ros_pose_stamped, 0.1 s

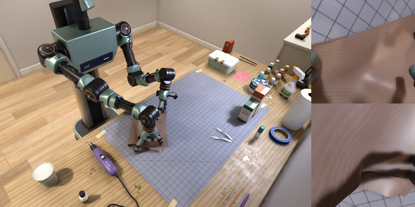R 682 -94 17, 2 -3 -100, 28 96 -2, 125, tips 0 -71 145, 12 72 146, -12 70 146. L 580 100 50, 23 -39 -89, 44 -77 46, 123, tips 0 71 146, 12 -68 147, -12 -70 146. Camera 1114 -515 916, -49 52 -70, 70 71 4
right_pose: {position: {x: 0.6824, y: -0.0938, z: 0.0166}, orientation: {x: 0.140, y: 0.990, z: -0.013, w: 0.010}}
right_gripper: {position: 0.1251}
right_thumb: {thumb_x: 0.0000, thumb_y: -0.0714, thumb_z: 0.1451}
right_index: {index_x: 0.0115, index_y: 0.0716, index_z: 0.1457}
right_middle: {middle_x: -0.0115, middle_y: 0.0700, middle_z: 0.1460}
left_pose: {position: {x: 0.5799, y: 0.1002, z: 0.0502}, orientation: {x: 0.940, y: 0.249, z: 0.064, w: 0.226}}
left_gripper: {position: 0.1231}
left_thumb: {thumb_x: 0.0000, thumb_y: 0.0712, thumb_z: 0.1457}
left_index: {index_x: 0.0115, index_y: -0.0676, index_z: 0.1469}
left_middle: {middle_x: -0.0115, middle_y: -0.0704, middle_z: 0.1461}

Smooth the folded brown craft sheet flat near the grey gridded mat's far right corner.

right_pose: {position: {x: 0.6804, y: -0.0971, z: 0.0087}, orientation: {x: 0.145, y: 0.989, z: -0.030, w: 0.007}}
right_gripper: {position: 0.1103}
right_thumb: {thumb_x: 0.0000, thumb_y: -0.0713, thumb_z: 0.1451}
right_index: {index_x: 0.0115, index_y: 0.0626, index_z: 0.1487}
right_middle: {middle_x: -0.0115, middle_y: 0.0646, middle_z: 0.1483}
left_pose: {position: {x: 0.5796, y: 0.1018, z: 0.0425}, orientation: {x: 0.939, y: 0.251, z: 0.061, w: 0.226}}
left_gripper: {position: 0.1257}
left_thumb: {thumb_x: 0.0000, thumb_y: 0.0708, thumb_z: 0.1456}
left_index: {index_x: 0.0115, index_y: -0.0767, index_z: 0.1447}
left_middle: {middle_x: -0.0115, middle_y: -0.0829, middle_z: 0.1412}
